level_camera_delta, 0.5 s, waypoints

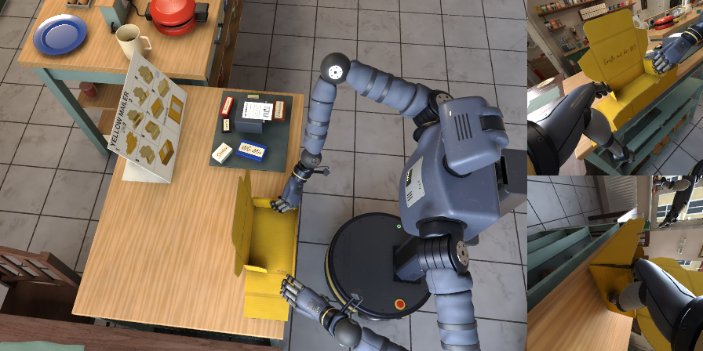R 18 1408 550, -66 75 -2, 4 2 -100, 4, tips 16 37 124, 22 56 125, 4 55 125, -12 54 122, -27 53 109. L 102 1327 234, -5 89 44, 87 26 -42, 96, tips 16 22 117, 21 -117 118, 4 -118 119, -12 -118 115, -28 -115 94. Base. Camera 2304, -2 90 43, 100 3 0

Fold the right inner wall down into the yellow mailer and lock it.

R527500501500511500496t502521492i499487495m501495497r500497499l500499500 L526501472481535516500t499499500i500501500m500500500l500500500 B500500500
